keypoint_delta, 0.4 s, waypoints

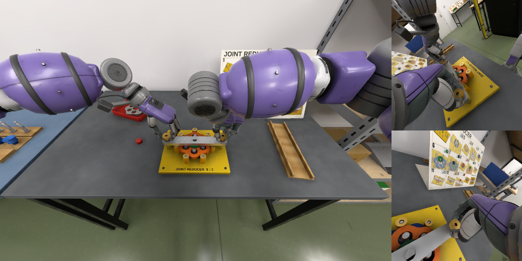R 94 331 306, -1 100 0, 83 1 56, 21, tips 14 28 124, 24 64 125, 6 64 124, -10 43 56. L -102 332 309, 0 100 1, -99 -1 10, 21, tips 17 -28 124, 24 -65 125, 6 -64 125, -10 -43 56. Base. Head 0 45. Camera 418, 0 71 71, 100 0 0

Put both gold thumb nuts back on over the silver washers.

R499501500509500525493499475t506525491i497486495m500489496r500500501 L500501501524500513478500484t498475491i498515495m499511496r500501500 B500500500 E501500
